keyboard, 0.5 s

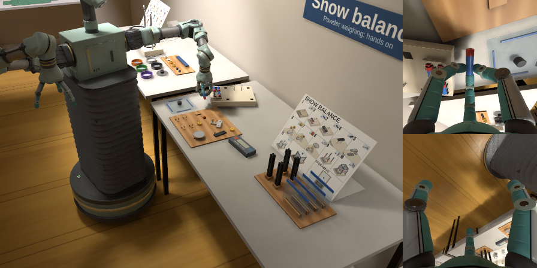R -582 724 1263, 0 100 0, 77 0 64, 142, tips 0 -82 147, 71 41 147, -71 41 147. L 34 955 1765, -1 99 11, -77 6 -64, 11, tips 0 14 146, 13 -8 147, -9 -5 145. Base. Camera 1029, 1 58 82, 100 -2 0

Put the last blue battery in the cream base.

L> d47 f2 w48 i2 e4 j1 x11 thumb 0 0 1 index 1 0 1 middle -1 -1 1
